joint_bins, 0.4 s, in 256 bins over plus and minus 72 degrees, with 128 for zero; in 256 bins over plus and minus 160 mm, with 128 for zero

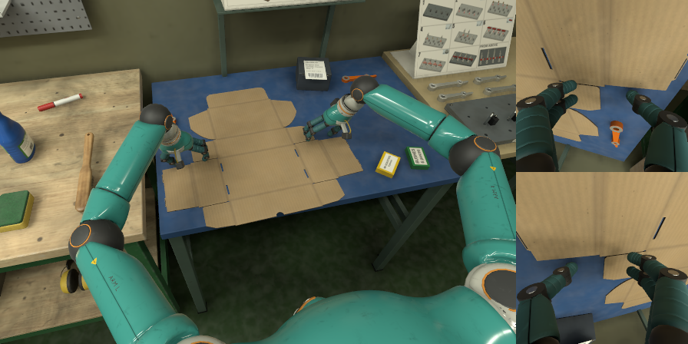R joints 100 57 -68 67 92 -67 -64, 702 -205 877, 30 25 -92, -12 97 22, 71, tips 0 -44 145, 12 44 147, -12 44 147. L joints 89 53 -45 70 76 -82 -59, 685 215 876, 27 -22 -94, 4 98 -22, 71, tips 0 44 145, 12 -44 147, -12 -44 146. Torso joints 400. Base. Camera 23 181 1608, 60 -17 -78, -23 -97 3

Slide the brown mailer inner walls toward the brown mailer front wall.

123 141 130 156 125 128 145 148 128 128 128 128 128 128 128 128 128 118 138 132 154 130 127 141 148 128 128 129 128 128 128 128 128 128 128 128 128 128
